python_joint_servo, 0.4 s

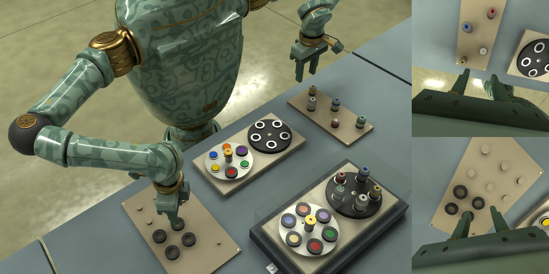R joints 105 65 -106 115 -120 95 -26, 436 -313 923, 0 1 -100, -74 67 1, 44. L joints 118 70 -107 144 128 -104 105, 316 261 985, -1 0 -100, 0 -100 0, 47. Torso joints 298. Camera 936 -494 1764, -58 34 -74, 58 81 -8
right.servo_j([1.830, 1.133, -1.850, 2.012, -2.102, 1.656, -0.457])
right.gripper.move(0.044)
left.servo_j([2.060, 1.226, -1.859, 2.509, 2.232, -1.812, 1.831])
left.gripper.move(0.047)
torso.move(0.298)

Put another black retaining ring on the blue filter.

right.servo_j([1.741, 1.135, -1.858, 1.988, -2.137, 1.563, -0.381])
